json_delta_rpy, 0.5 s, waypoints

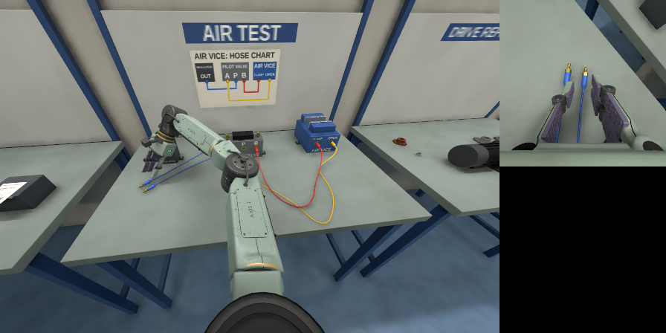R 660 510 63, -45 42 -78, 38 89 26, 30. Base. Head 11 40. Camera 240 17 512, 75 15 -64, 20 -98 0

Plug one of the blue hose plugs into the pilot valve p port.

{"arm": {"position": {"x": -12.9, "y": 20.0, "z": -38.7}, "rotation": {"roll": 0.1, "pitch": -0.2, "yaw": -6.2}}, "base": {"forward": -0.1, "left": 0.1, "turn_left": 0.0}, "head": {"pan": 0.1, "tilt": 0.0}}
